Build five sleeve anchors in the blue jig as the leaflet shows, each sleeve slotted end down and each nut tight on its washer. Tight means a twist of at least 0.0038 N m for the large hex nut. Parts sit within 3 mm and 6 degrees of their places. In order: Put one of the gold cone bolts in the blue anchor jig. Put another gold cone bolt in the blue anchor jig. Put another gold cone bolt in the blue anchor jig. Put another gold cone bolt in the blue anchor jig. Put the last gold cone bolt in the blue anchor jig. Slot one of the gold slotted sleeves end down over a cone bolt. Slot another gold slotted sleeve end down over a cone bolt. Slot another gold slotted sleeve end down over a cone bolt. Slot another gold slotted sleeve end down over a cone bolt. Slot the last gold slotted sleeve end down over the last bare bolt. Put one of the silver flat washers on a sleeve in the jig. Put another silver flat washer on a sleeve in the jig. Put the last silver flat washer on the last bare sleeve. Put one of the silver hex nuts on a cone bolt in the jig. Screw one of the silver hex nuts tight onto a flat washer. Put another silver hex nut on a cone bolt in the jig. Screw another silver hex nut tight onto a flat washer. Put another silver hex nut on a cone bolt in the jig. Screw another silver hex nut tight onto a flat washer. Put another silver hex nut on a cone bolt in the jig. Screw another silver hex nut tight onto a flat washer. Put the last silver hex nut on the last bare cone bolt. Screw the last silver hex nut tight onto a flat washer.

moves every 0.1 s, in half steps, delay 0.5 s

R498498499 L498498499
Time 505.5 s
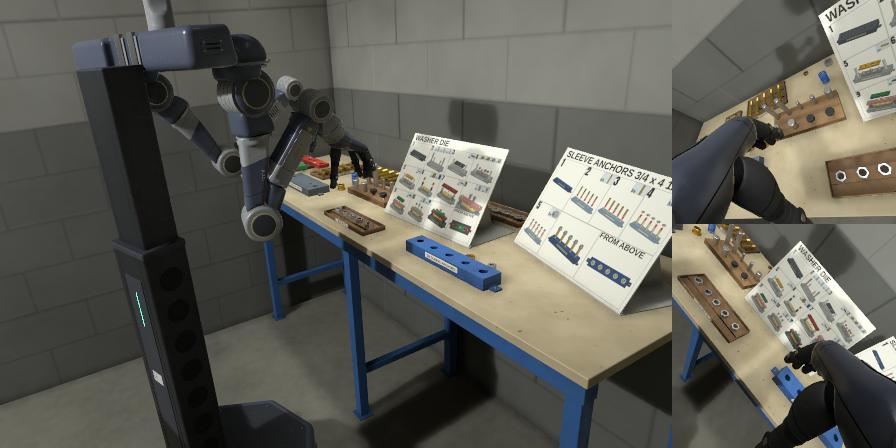C521 R502585560500600500567500575096t515488623i521606624m504606625r487607622l472604602e447597526 L484583664500600500433500425096t515512623i521394624m504394625r487393622l472396602e410580621

hold
Ri501500500r500489501l500498501
R498500499i502500500m501500500r500458494l502476507
Ri502500500m502500500r502437467l506446496
Rr503450448l507439468
Rl505462455
Rl501489465
Rl500500486
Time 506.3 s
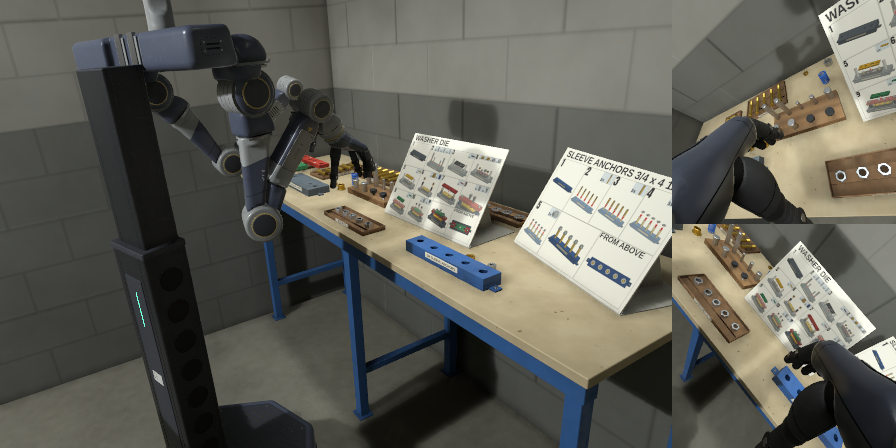C521 R502585560500600500567500575096t515488623i522605624m504606625r487599622l472602603e447597526 L484583664500600500433500425096t515512623i521394624m504394625r487393622l472396602e410580621

Rr500500495l501500495
Rl501501497
Rr500501497l500501497 Li501500500r500511501l500502501
Rl500501499 Li502500500m501500500r500542494l502524507
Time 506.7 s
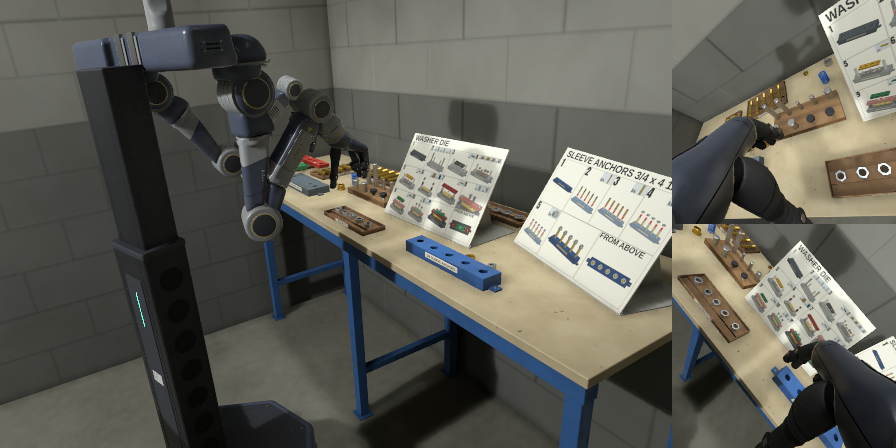C521 R502585560500600500567500575096t515488623i523606624m506606625r490540572l479537570e447597526 L484583664500600500433500425096t515512623i521394624m504394625r487393622l472396602e410580621

Li502500500m502500500r502563467l506554496
Lr503550448l507561468
Lr502523457l505538455
Ll501511465
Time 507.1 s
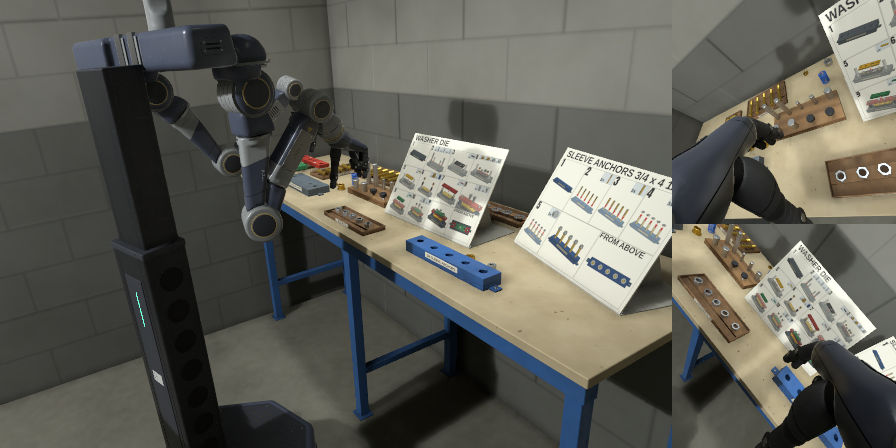C521 R502585560500600500567500575096t515488623i523606624m506606625r490540567l479539561e447597526 L484583664500600500433500425096t515512623i521394624m504394625r487393622l472396602e410580621

Ll500500486
Lt500499500r500500498l501500497
L496500499500498498500r500500498l501500498
L493502497501494498500i500502501m500501500r500499496l500499497
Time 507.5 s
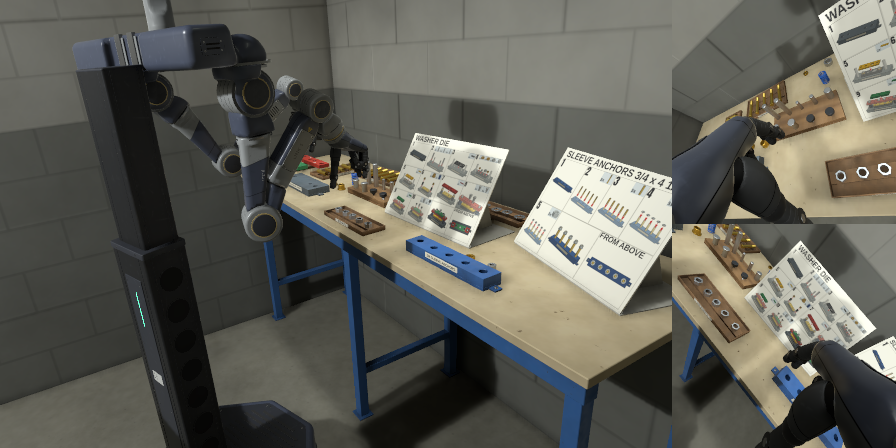C521 R502585560500600500567500575096t515488623i523606624m506606625r490541566l479539560e447597526 L484583664500600500433500425096t515512623i523394624m506394625r490460575l479462577e410580621

L490506494501488496500t500499501m500502500r500500498l500500498
L487510489501482494500t500497501i500503501m500501500r500499498l500499498
L482512486502476491500t500494501
L480514484502470489500t500487503i500504502m500504501r500499498l500499498
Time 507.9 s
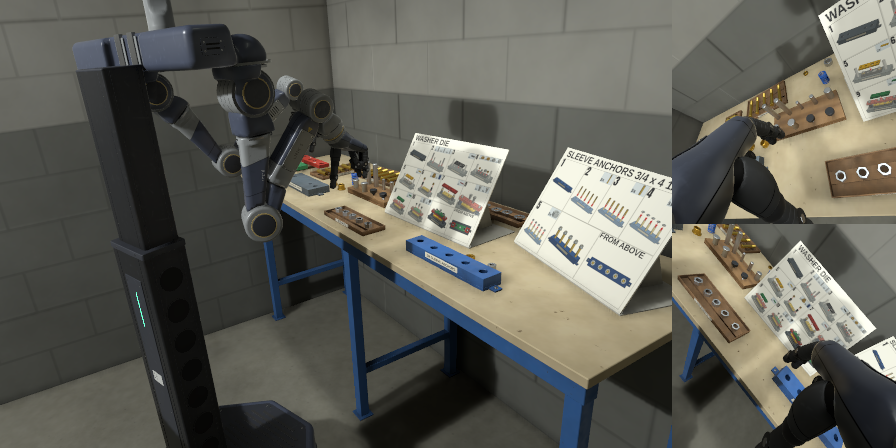C521 R502585560500600500567500575096t515488623i523606624m506606625r490541566l479539560e447597526 L484583664500600500434500425096t515512623i523394624m506394625r490461570l479462563e410580621

L478518485501468487500t500496501i501503500m500504500r500500499l501500500
L478518485501468487500t500499500i501503500m500504500r500500501l500500501
L478518487502468489500t500502499i500500499m500504500r500500501
L480518484502468489500i500498498m500504500
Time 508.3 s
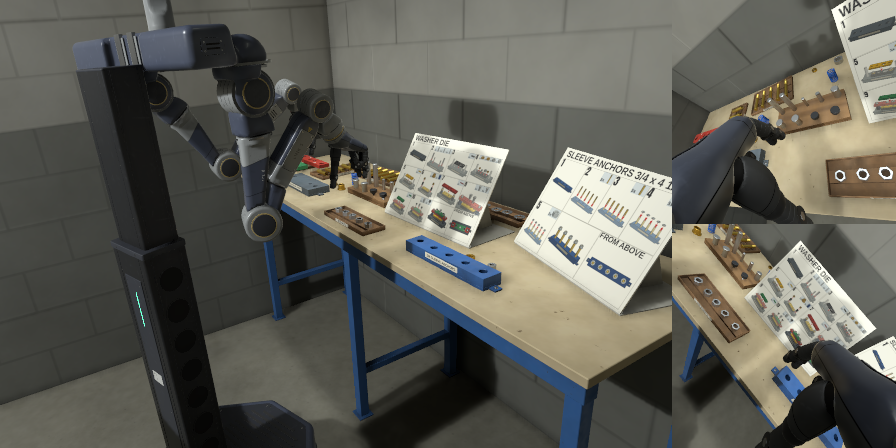C521 R502585560500600500567500575096t515488623i523606624m506606625r490541566l479539560e447597526 L482585663504600501442503418096t515510624i523397625m506395625r490460567l479461560e408583619

L480518484500468490500i500503498m500504500
L480518484500468490500t500499499m500504500
L478518485502468489500t500497500i500491498m500505500
L477518483502468489500t500496500
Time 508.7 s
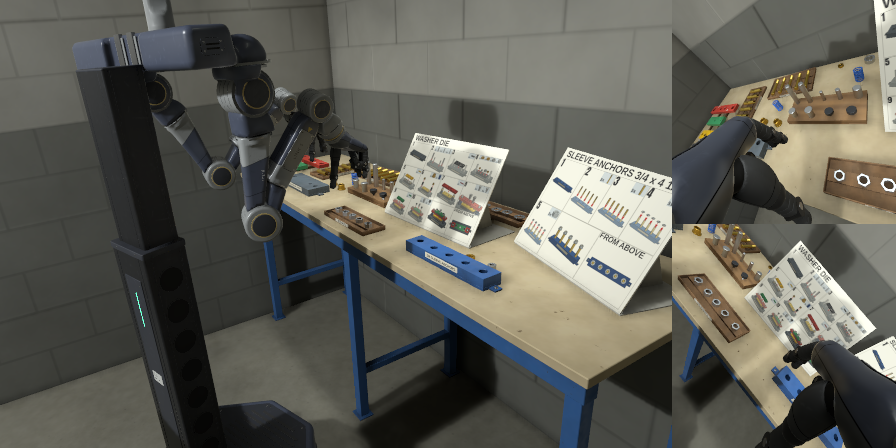C521 R502585560500600500567500575096t515488623i523606624m506606625r490541566l479539560e447597526 L478589660513599504464508407087t515504625i524404627m506399625r490460566l479461560e403587613

L480518484501468487500t500496500m500505500
L480518484501470487500t500496500m501505500
L478518485502470489500t500492500m501505500
L478518487502468489500t500496500m500505500
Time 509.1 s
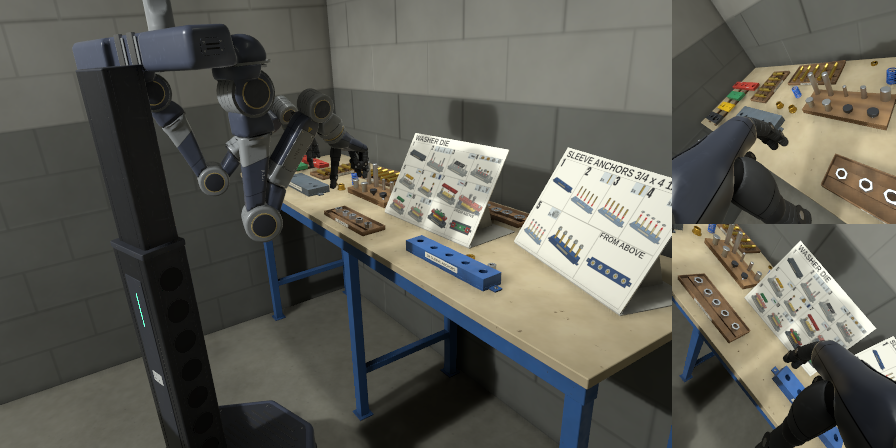C521 R502585560500600500567500575096t515488623i523606624m506606625r490541566l479539560e447597526 L474593657520598508489511401081t515502625i523408626m506405626r490460566l478461560e399590609

L480518484502468489500t500497500m500505500
L480518484502468489500t500497500m500505500
L480518484500468490500t500492500m500505500
L479518482500468490500t500498500i501500500m500502499l501500499
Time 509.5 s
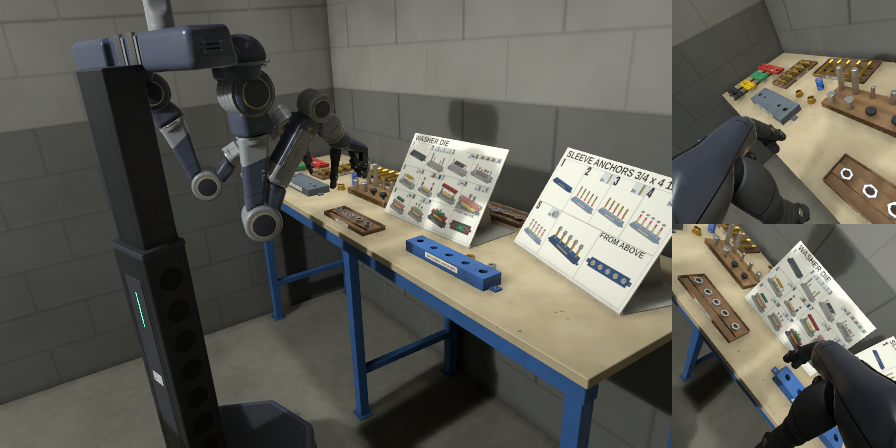C521 R502585560500600500567500575096t515488623i523606624m506606625r490541566l479539560e447597526 L470597654526595515515511402077t515497625i523398626m506411626r490460566l478461560e395592605

L479518482501468487500t501487499i500507502m500507499r500500497l501500498
L480518484501468487500t500497500i500506500m500505500r500500499l501500500
L480520484502468489500t500497500i500507499
L482518484502468489500t499498500i500505498m500504500r500500501l500500501
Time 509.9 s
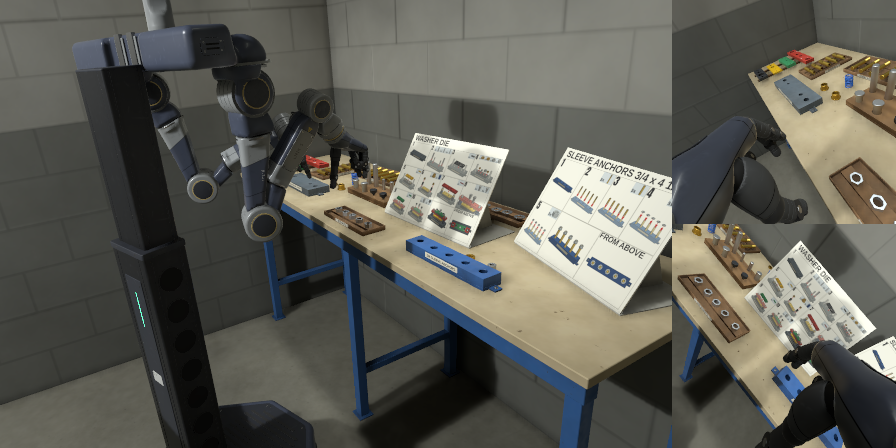C521 R502585560500600500567500575096t515488623i523606624m506606625r490541566l479539560e447597526 L465602650529593524542510410067t515490625i523398626m506418626r490460566l478461560e393594602

L482516486500470490500t499498500i500507499m500505500
L485514487500476490500t500497500i500511500
L488510491501482494500t500497500i500512500
L490506494499486496500t500497500i500512500m500501500
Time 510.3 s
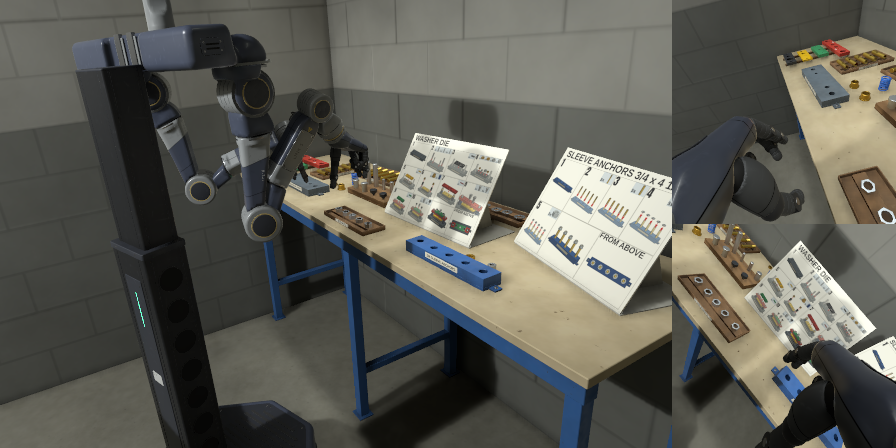C521 R502585560500600500567500575096t515488623i523606624m506606625r490541566l479539560e447597526 L462606647531590531562506421054t516483625i523405627m506423625r490460565l479461559e392594600

L493502496t500499500i500508500
L495500497500498500500t501488497i500504499m500506498r500500499l500500499
Lt500498500i500504500m500501500r500500501l500501500
Lt500492498i500505499m500504499r500500499l500500499
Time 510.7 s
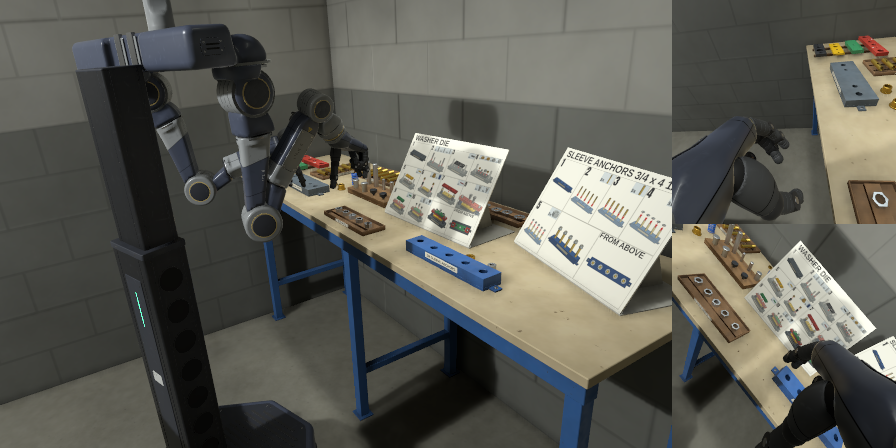C521 R502585560500600500567500575096t515488623i523606624m506606625r490541566l479539560e447597526 L459609645530587538577501436044t515481625i523416626m506428625r490460566l479461560e392594599

L498500500t501483495i499511498m500507498r500500497l500500498
Lt500503501i500501501m500497501r500500501l501500500
Li501498501r500500501
Lr500500502
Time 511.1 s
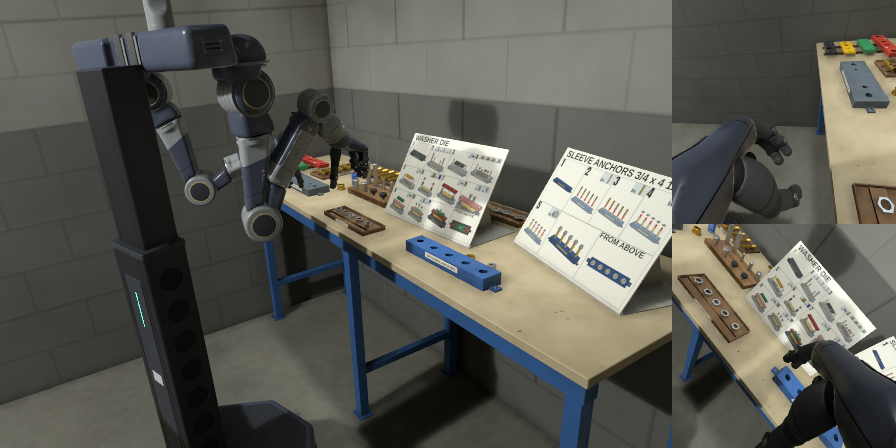C521 R502585560500600500567500575096t515488623i523606624m506606625r490541566l479539560e447597526 L458610644530587540580500440030t515474623i523426625m506432624r490460565l479461559e393594599

L496498499l500500501
Lt500502500i500499500
hold
hold
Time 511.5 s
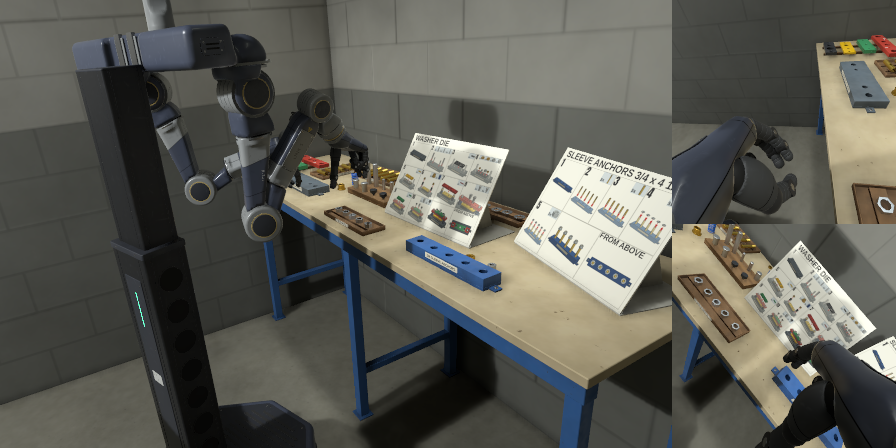C521 R502585560500600500567500575096t515488623i523606624m506606625r490541566l479539560e447597526 L458610644529587540580500440021t516468623i523432625m506433624r490460565l479461558e393594599

L498500500
B503504498
B507510496
B511516493
B516522491
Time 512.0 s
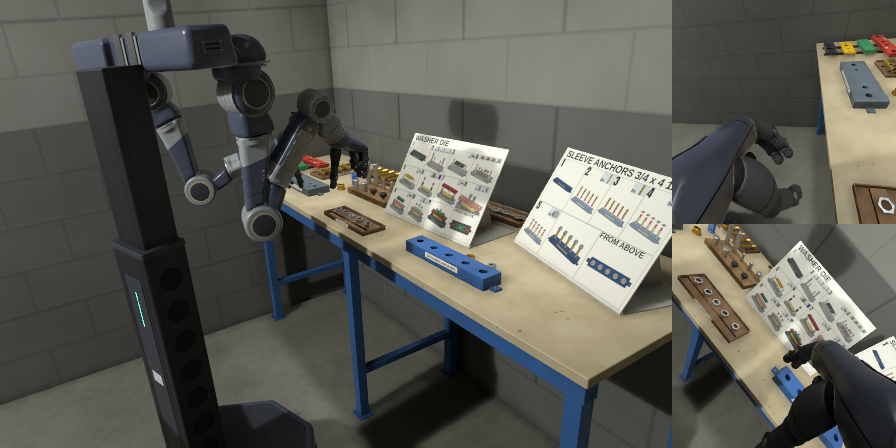C521 R502585560500600500567500575096t515488623i523606624m506606625r490541566l479539560e447597526 L458610644529587540580500440033t515477624i524429625m506429625r490460566l479461560e393594599

B521528488
B524533486
B527538483
B531542481
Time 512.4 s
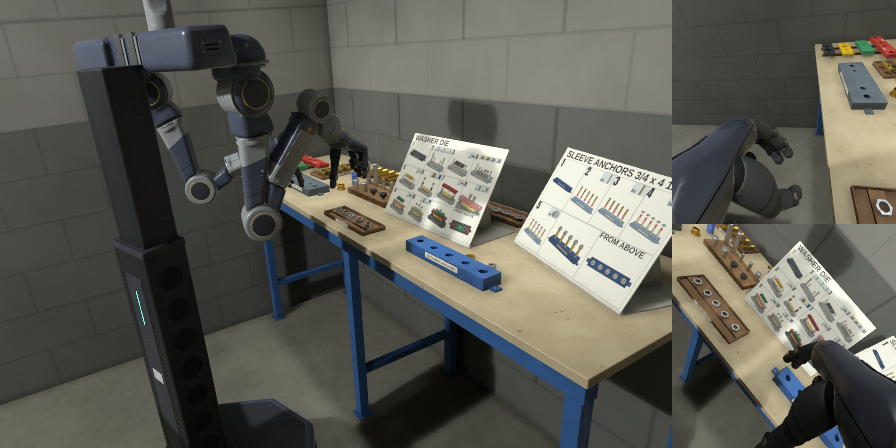C521 R502585561500600500567500574096t515488623i523606624m506606625r490541566l479539560e447597528 L458610646530587540579501439033t515477624i524429625m506429625r490460566l479461560e392594601

B534546480
B537549479
B539552477
B540554476
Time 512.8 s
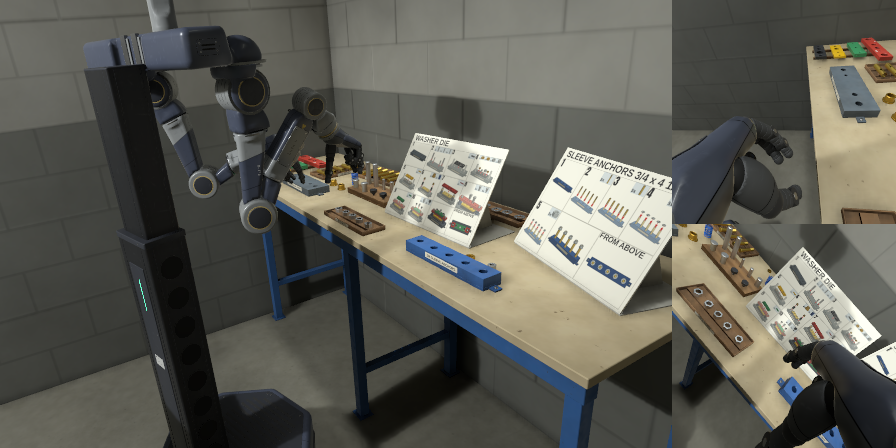C521 R498585576500600500571500571096t515488623i523606624m506606625r490541566l479539560e442597545 L458610663532587538576500435033t515477624i524429625m506429625r490460566l479461560e391594621

B541556476
B541556476
B541556476
B541555476
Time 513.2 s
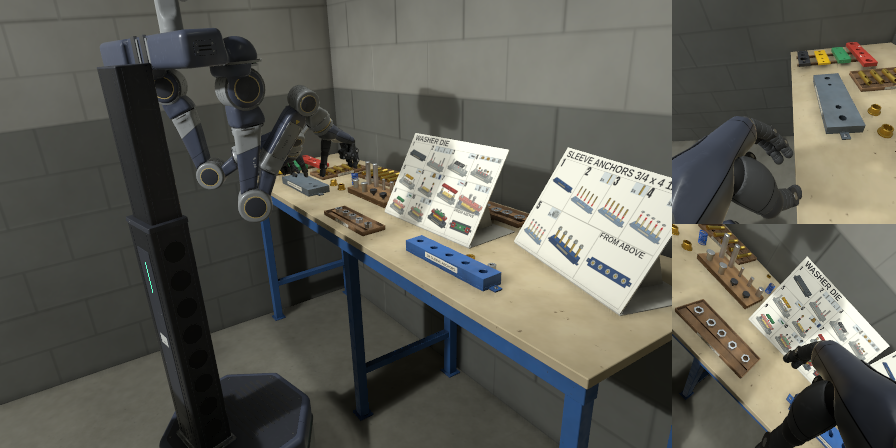C521 R495585593500600500575500567096t515488623i523606624m506606625r490541566l479539560e438597563 L461610682534587536572500431033t515477624i524429625m506429625r490460566l479461560e391594640

B540553476
B538551478
B535548479
B533545480
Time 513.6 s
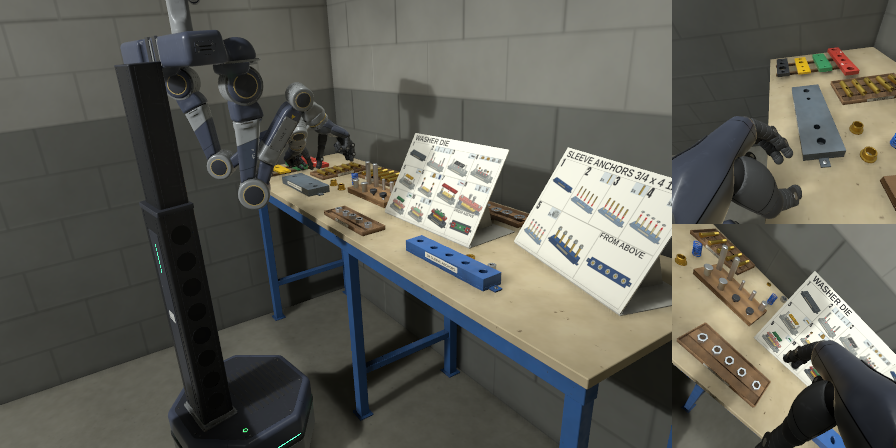C521 R493585616500600500579500561096t515488623i523606624m506606625r490541566l479539560e433597590 L465610707536587533567500426033t515477624i524429625m506429625r490460566l479461560e392594671

B530541482
B527536485
B523531487
B518525489
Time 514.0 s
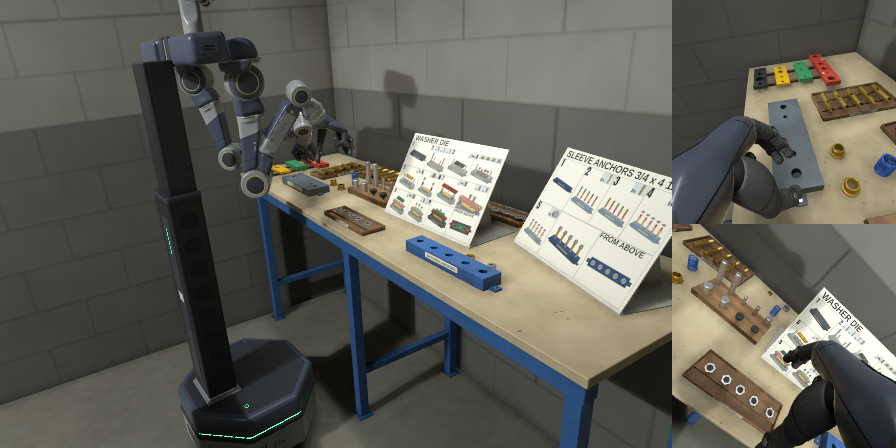C521 R492585640500600500584500554096t515488623i523606624m506606625r490541566l479539560e430597622 L472610734539587530561500421033t515477624i524429625m506429625r490460566l479461560e397594706

B514520491
B510514494
B505507497
hold
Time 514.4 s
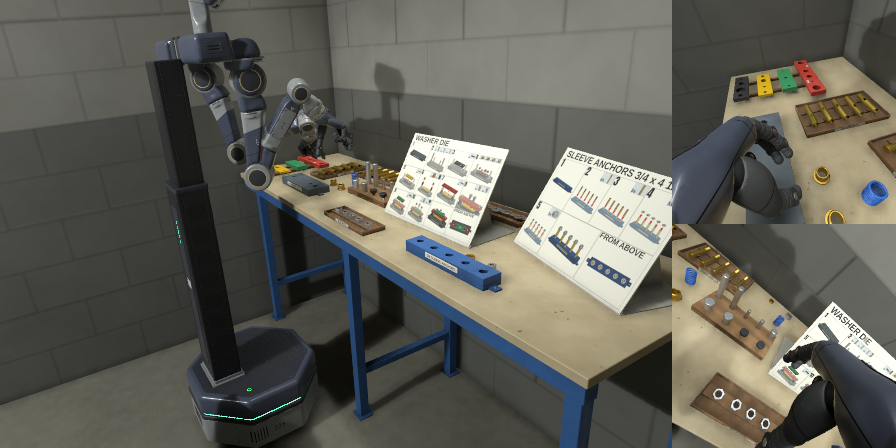C521 R493585654500600500586500550096t515488623i523606624m506606625r490541566l479539560e430597636 L476610748540587528557500418033t515477624i524429625m506429625r490460566l479461560e400594722

hold
hold
hold
hold
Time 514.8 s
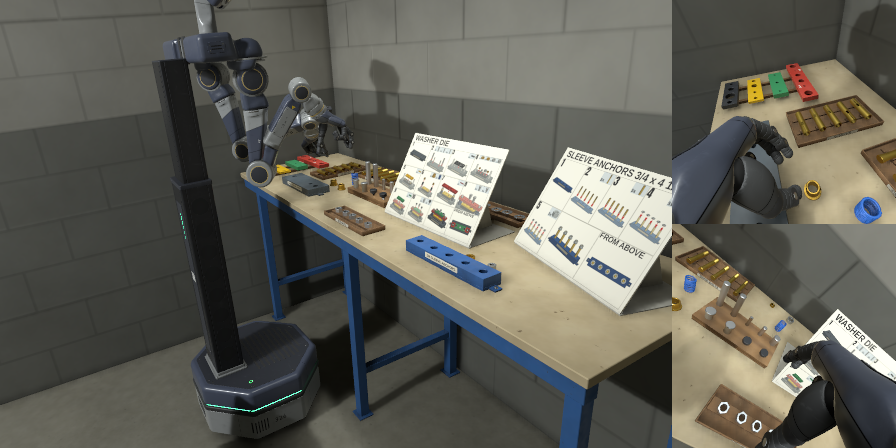C521 R493585661500600500588500548096t515488623i523606624m506606625r490541566l479539560e430597647 L479610756541587527555500417033t515477624i524429625m506429625r490460566l479461560e403594733

hold
hold
hold
hold
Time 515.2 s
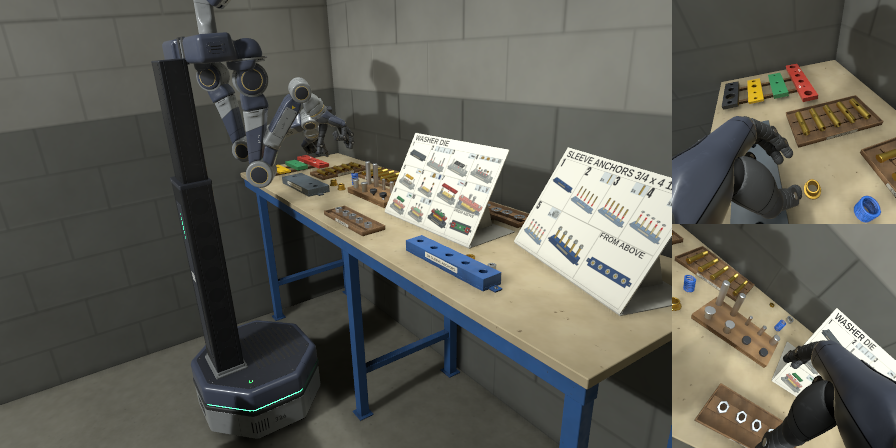C521 R493585660500600500588500548096t515488623i523606624m506606625r490541566l479539560e430597647 L479610755541587528555501417033t515477624i524429625m506429625r490460566l479461560e403594733

B502500500
B509502500
B519504500
B530506499
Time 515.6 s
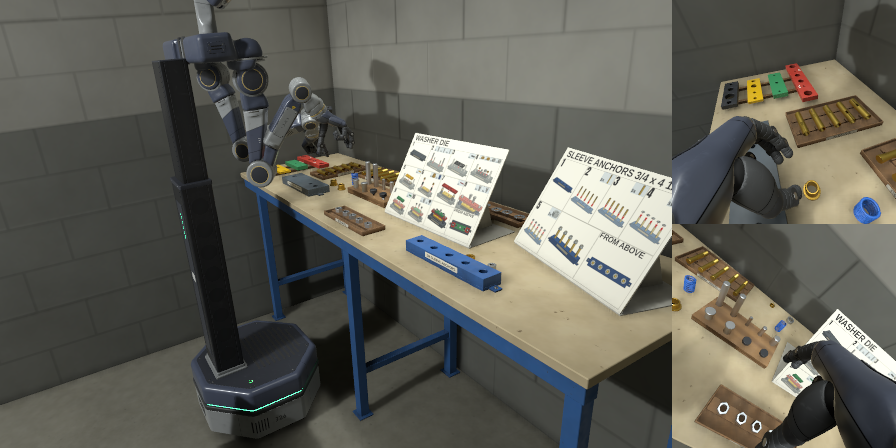C521 R493585661500600500588500548096t515488623i523606624m506606625r490541566l479539560e430597647 L479610756541587528555500417033t515477624i524429625m506429625r490460566l479461560e403594734

B539507499
B546508500
B551509500
B553510499
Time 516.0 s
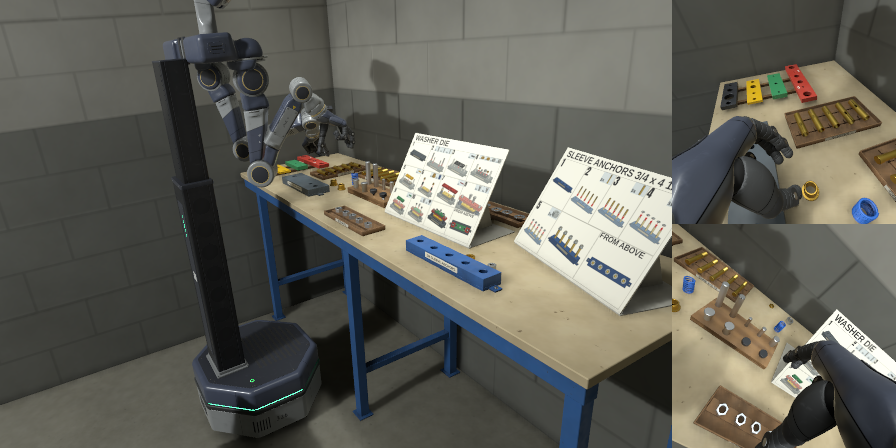C521 R494585661500600500588500548096t515488623i523606624m506606625r490541566l479539560e432597648 L481609756541587528555501417033t515477624i524429625m506429625r490460566l479461560e404594735

B553510499
B551510499
B547509499
L496498499 B541508499
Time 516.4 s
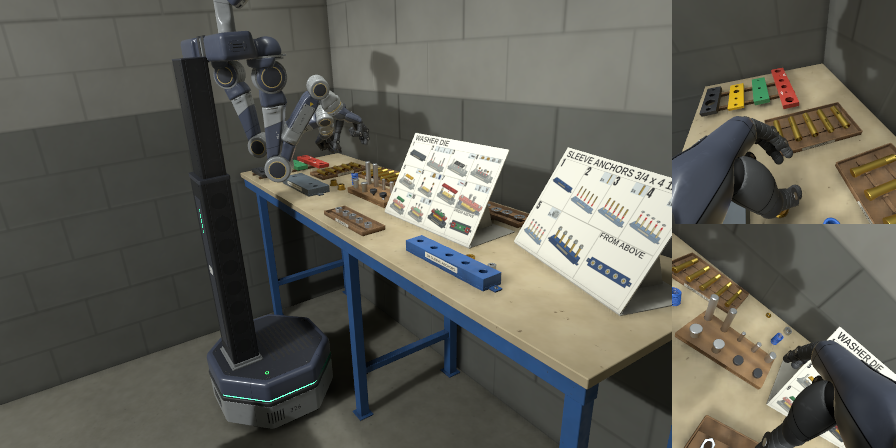C521 R510585674500600500588500548096t515488623i523606624m506606625r490541566l479539560e444597659 L496610769541587528555500417033t515477624i524429625m506429625r490460566l479461560e417594745

B533506500
B523504500
B513502500
hold
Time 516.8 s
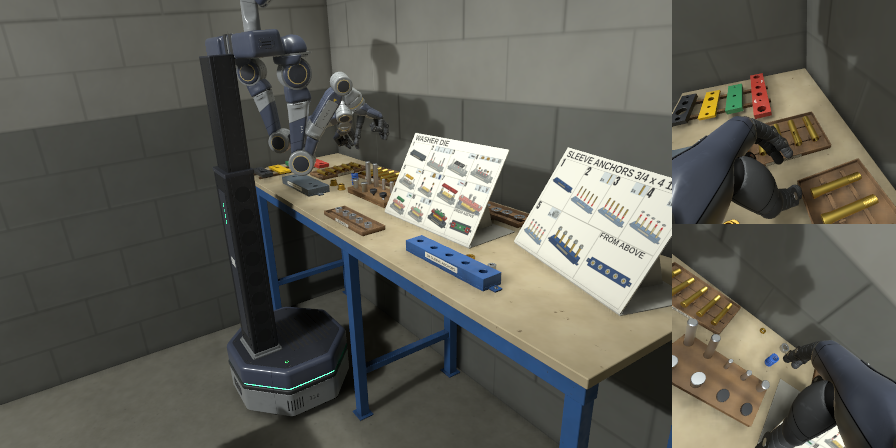C521 R528585689500600500588500548096t515488623i523606624m506606625r490541566l479539560e463597674 L515610784541587527555500416033t515477624i524429625m506429625r490460566l479461560e436594760

hold
hold
hold
hold
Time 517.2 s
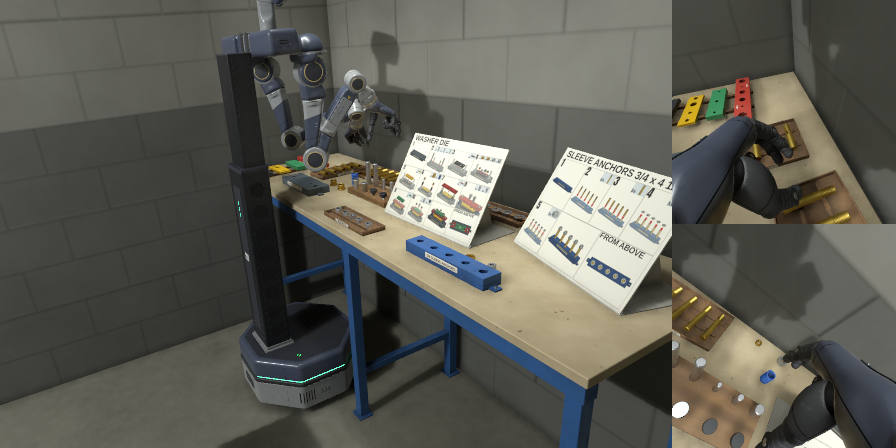C521 R539585698500600500588501548096t515488623i523606624m506606625r490541566l479539560e475597684 L525610792541587527555500416033t515477624i524429625m506429625r490460566l479461560e448594771

hold
hold
hold
hold
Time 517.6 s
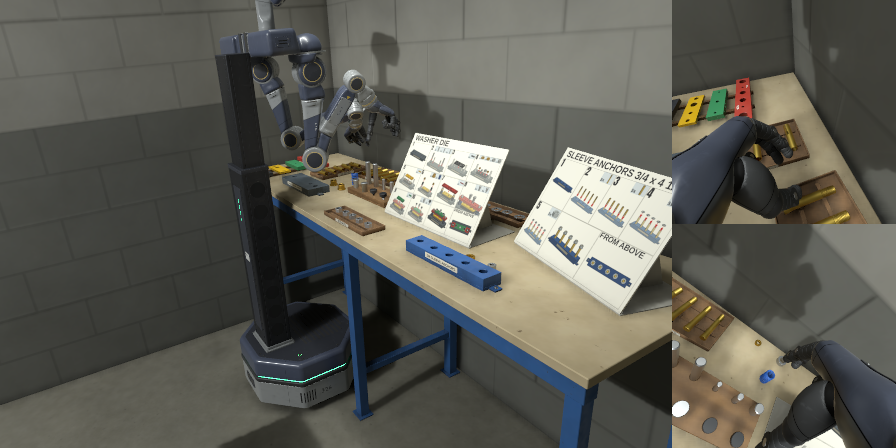C521 R538585697500600500588500548096t515488623i523606624m506606625r490541566l479539560e475597684 L524610792541587528555500416033t515477624i524429625m506429625r490460566l479461560e448594770

hold
L500504502
L505510505499500502500m500501500
L508518506495500505500
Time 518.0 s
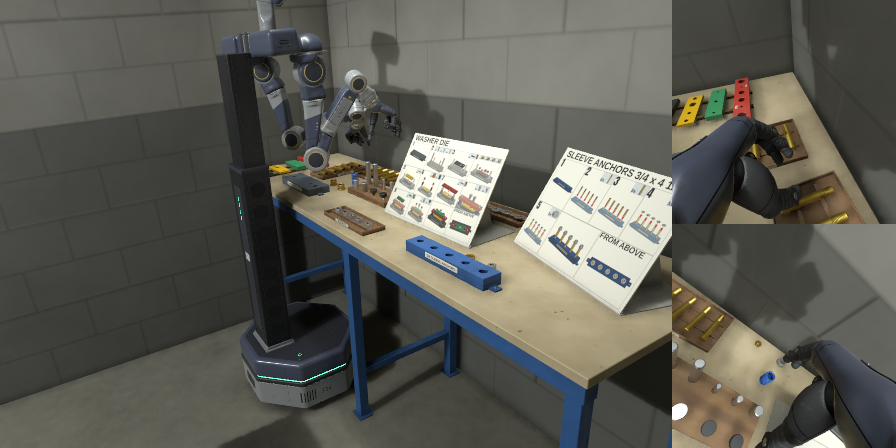C521 R539585697500600500588500548096t515488623i523606624m506606625r490541566l479539560e476597684 L525610792541587527555500416033t515477624i524429625m506429625r490460566l479461560e448594771

L510526508496500507500i500501500
L514534509494500508500t500499500
L517538510492500510500m500501500
L519542512492500510500
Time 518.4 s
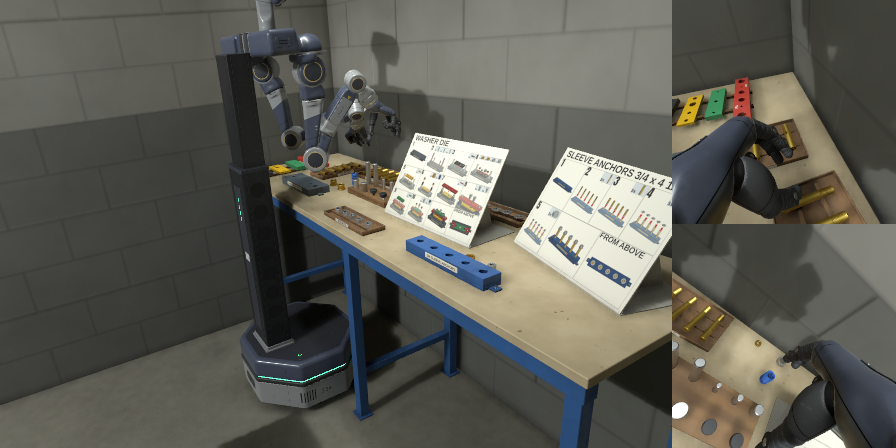C521 R538585697500600500588500548096t515488623i523606624m506606625r490541566l479539560e475597684 L526611792540587527555501416033t515477624i524429625m506429625r490460566l479461560e449594771

L519542512492500510500
L519542512492500510500
L519540512492500510500
L514536509492502510500
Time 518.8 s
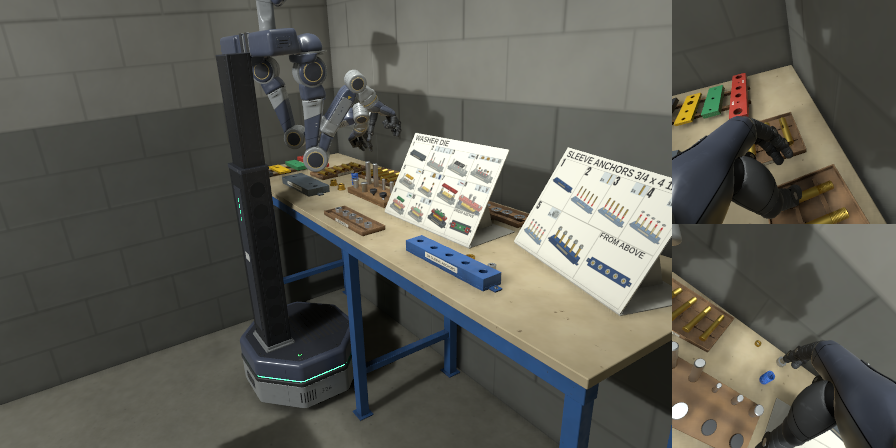C521 R538585697500600500588500548096t515488623i523606624m506606625r490541566l479539560e475597684 L528617794535591524555500417032t515477624i524430625m506430625r490460566l479461560e451593770

L512528507494502508500i500501500
L507520504497500505500
L503512503499500502500
L500504502
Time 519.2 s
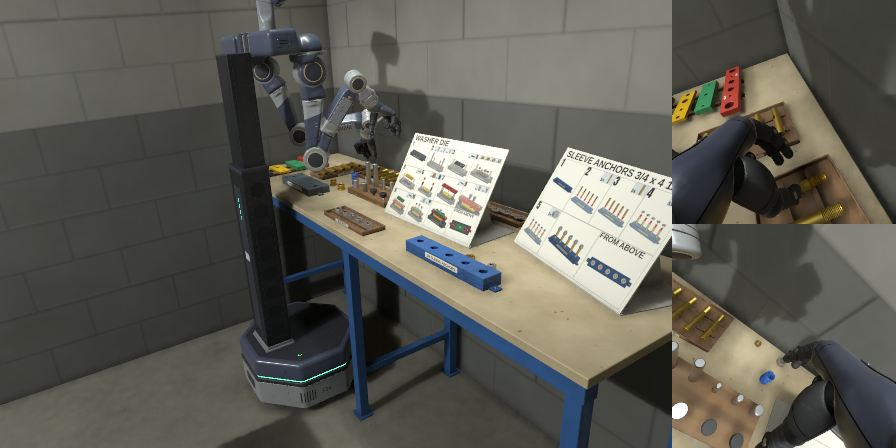C521 R538585697500600500588500548096t515488623i523606624m506606625r490541566l479539560e475597684 L533627796527594518555500417031t515476624i524430625m506431625r490460566l479461560e457591770

hold
hold
hold
hold
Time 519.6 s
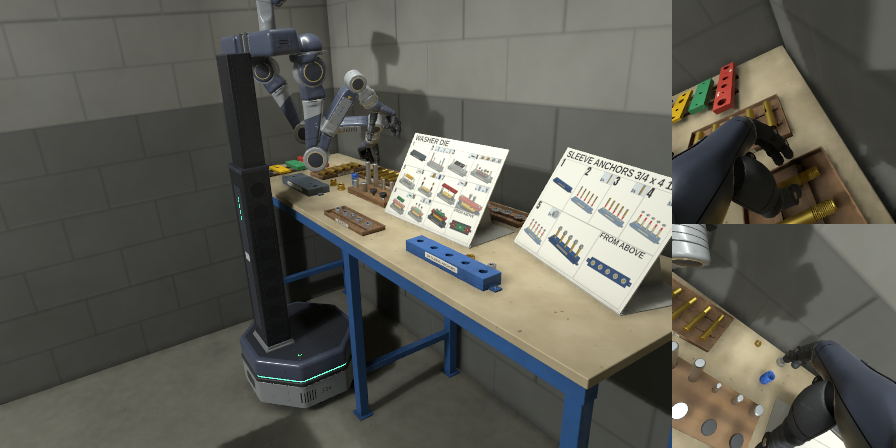C521 R538585697500600500588500548096t515488623i523606624m506606625r490541566l479539560e475597684 L536634797522596515555500416031t515476624i524431625m506431625r490460566l479461560e461589771

L499502502
L500506502
L502510501
L502512501
L501516504
L501520504
L500520502498498500500
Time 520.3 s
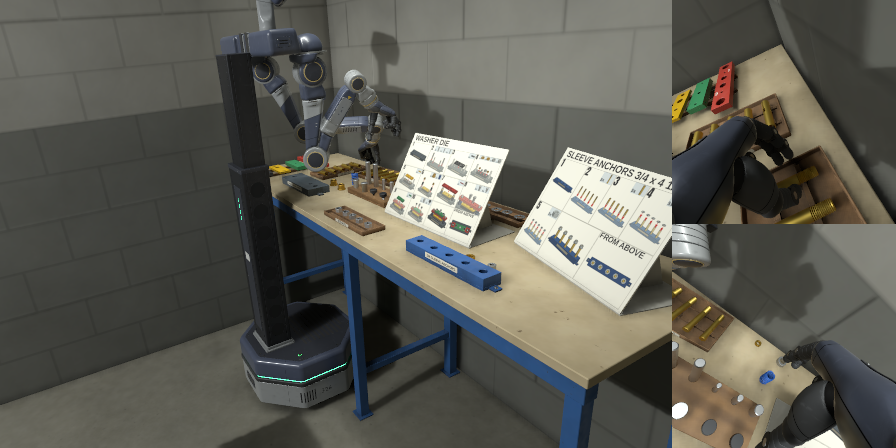C521 R538585697500600500588500548096t515488623i523606624m506606625r490541566l479539560e475597684 L536634798522597514555500416031t515476624i524431625m506431625r490460566l479461560e462588771

L500518502
L499514502500500500500
L498510500
L498508500
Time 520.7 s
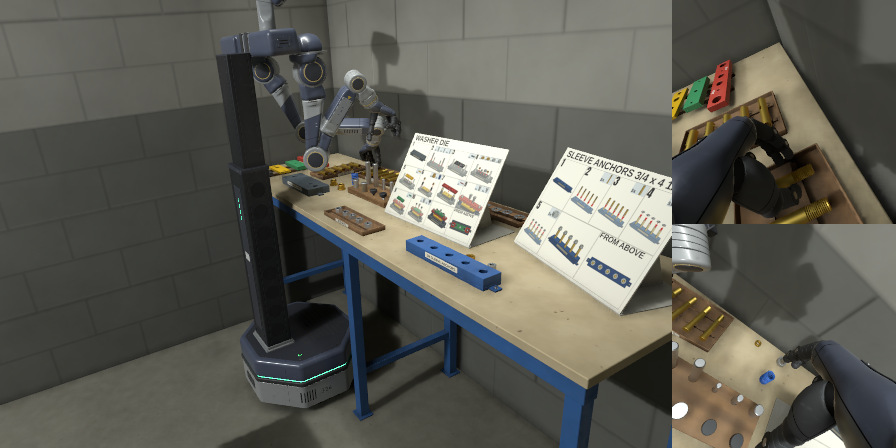C521 R538585697500600500588500548096t515488623i523606624m506606625r490541566l479539560e475597684 L537637798522597514555500416031t515476624i524431625m506431625r490460566l479461560e463588771

hold
L496506501m500498501
Lt500496500i500504500m500503501
Lt500495500i500505500m500503501
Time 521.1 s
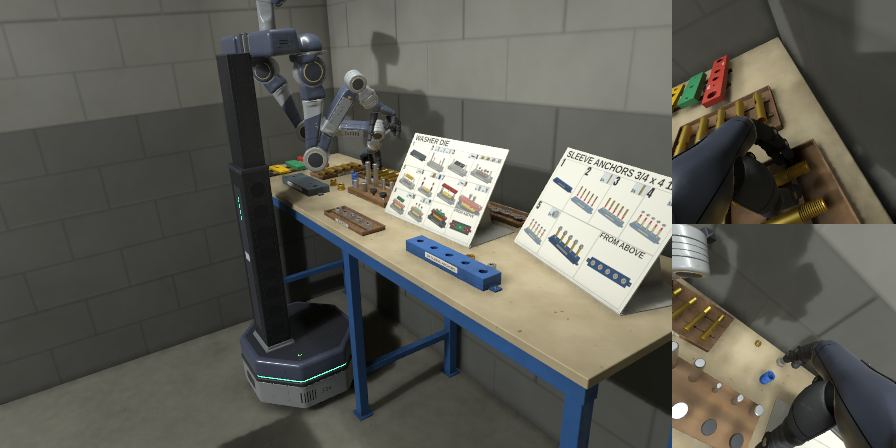C521 R539585697500600500588500548096t515488623i523606624m506606625r490541566l479539560e475597684 L537642799521597514555500417030t515476624i524431625m506431625r490460566l479461560e464587771

Lt500495500i500505500m500504501
Lt500494500i500505500m500505500
Lt500495500i500505500m500505500
Lt500495500i500505500m500505500
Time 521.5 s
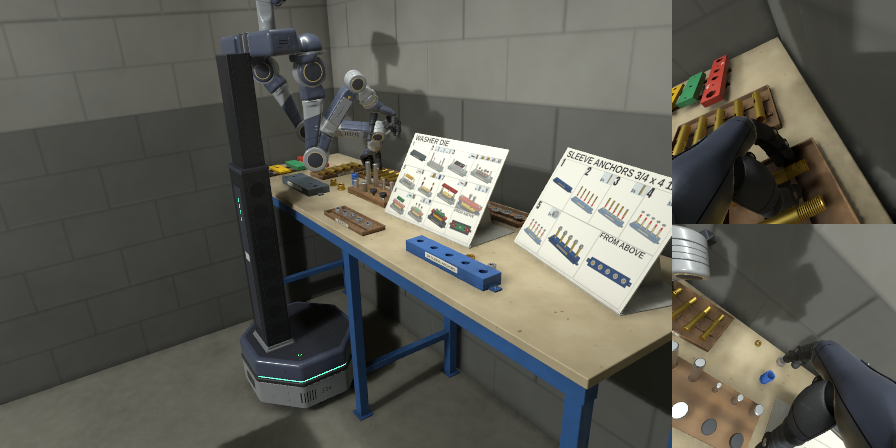C521 R538585697500600500588500548096t515488623i523606624m506606625r490541566l479539560e475597684 L538642799521597515555500417029t515476624i524431625m506433625r490460566l479461560e464587771

Lt499494500i500505500m500505500
Lt500493500i500505500m500505500
Lt500497499i500506500m499500500
Lt501483494i498507497m499507496r500500499l500500499
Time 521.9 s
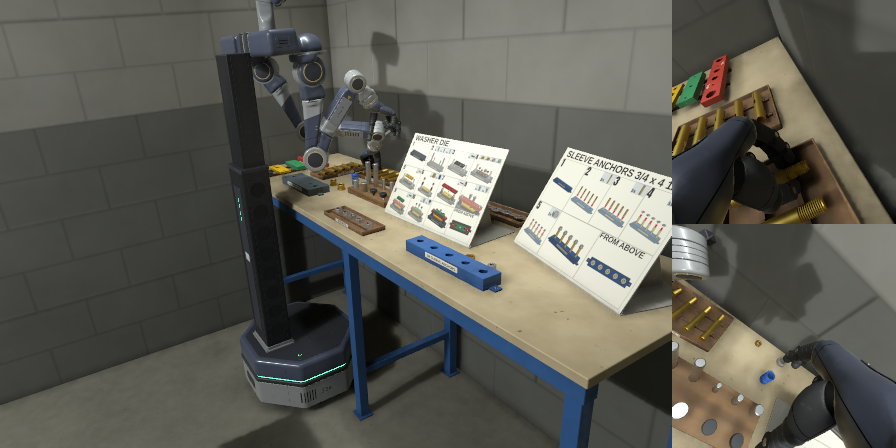C521 R538585697500600500588500548096t515488623i523606624m506606625r490541566l479539560e475597684 L537642799521597514555500417018t516471625i524438625m507437625r490460566l479461560e464587771

L496504501t503468486i497513494m499514493r500500497l501500497
L496502499t505457477i496519490m499519489
L496496499t505459478r500500497l501499497
L496492501m499519490r500500497l501500497
